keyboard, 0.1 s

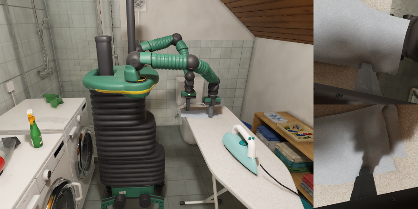R 393 632 1325, 0 100 0, 100 0 7, 0. L 245 632 1446, 0 100 -1, -100 0 3, 0. Base. Camera 1524, 0 38 92, 100 0 0

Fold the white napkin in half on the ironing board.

R> d4 f1 w2
